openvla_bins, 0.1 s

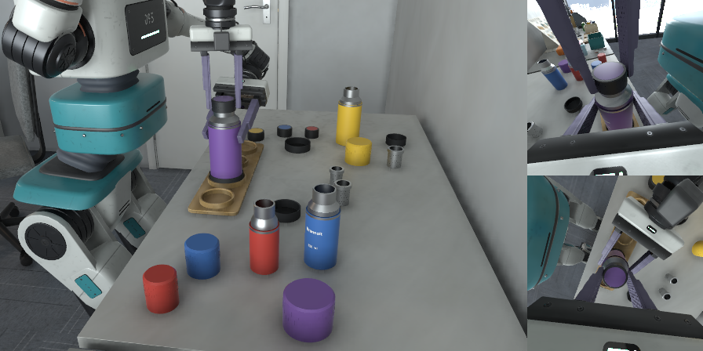R -90 -165 1041, 0 90 43, 99 -5 11, 54. L -92 -96 1067, -27 80 -53, -95 -13 28, 75. Base. Camera 501, 0 -90 -43

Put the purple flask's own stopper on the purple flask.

128 128 128 128 128 128 137 128 128 128 128 128 128 130 128 128 128
